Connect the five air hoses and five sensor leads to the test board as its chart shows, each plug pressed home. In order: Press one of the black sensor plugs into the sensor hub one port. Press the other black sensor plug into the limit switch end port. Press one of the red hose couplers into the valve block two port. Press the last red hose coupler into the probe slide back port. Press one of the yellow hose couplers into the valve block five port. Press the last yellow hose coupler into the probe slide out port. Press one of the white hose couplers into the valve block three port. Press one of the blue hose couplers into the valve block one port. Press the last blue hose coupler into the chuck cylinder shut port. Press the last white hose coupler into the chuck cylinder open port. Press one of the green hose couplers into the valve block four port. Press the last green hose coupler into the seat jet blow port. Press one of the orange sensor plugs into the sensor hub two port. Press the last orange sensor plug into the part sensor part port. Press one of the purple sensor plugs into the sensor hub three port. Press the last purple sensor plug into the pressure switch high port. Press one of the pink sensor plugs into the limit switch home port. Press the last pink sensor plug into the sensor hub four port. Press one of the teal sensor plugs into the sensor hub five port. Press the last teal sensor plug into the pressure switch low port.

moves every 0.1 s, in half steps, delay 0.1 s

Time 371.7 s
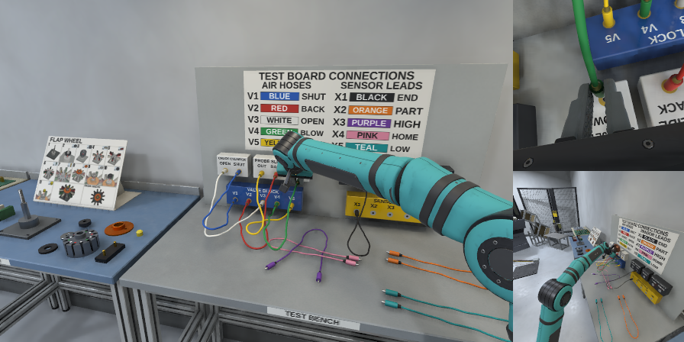C519 R535597500520568571404500527014

R499488504
hold
R504496501
R504498501
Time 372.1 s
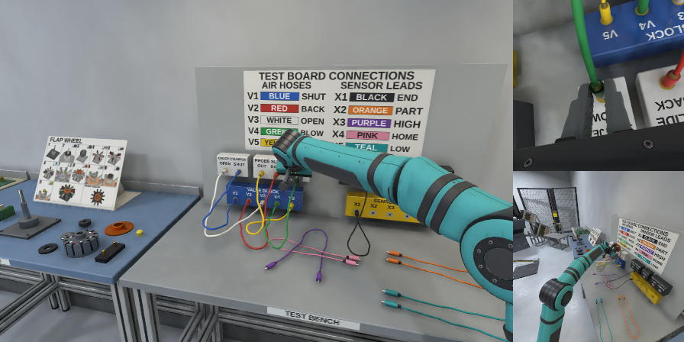C519 R534596501520568571404500527014

R504498501
hold
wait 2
R502496500502498500500
R504498499504496499500
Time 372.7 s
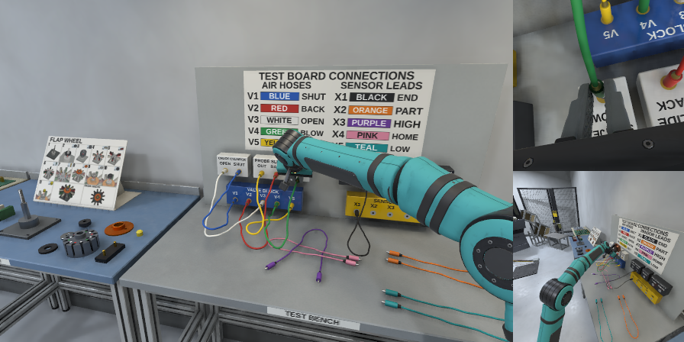C519 R535596501520568571404500527014

R504498501504494499500
R505496503
R504494507
R504496509
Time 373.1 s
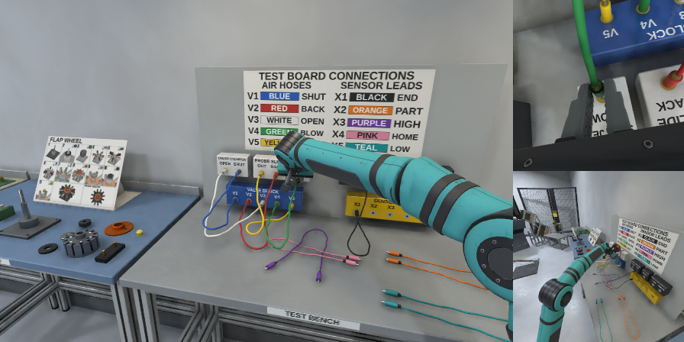C519 R535596502518566572403500524014

R504496509
R504496509
R504496509
R504496509
